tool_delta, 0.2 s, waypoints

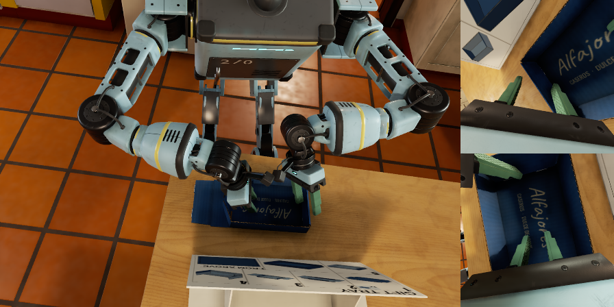R 137 925 486, 43 90 -2, -4 -1 -100, 30. L 277 890 469, 28 84 -46, -43 54 72, 60. Base. Camera 942, 7 82 57, 100 -9 0

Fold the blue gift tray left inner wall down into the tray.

R495499511501499500501 L502501501501510516499 B500500500
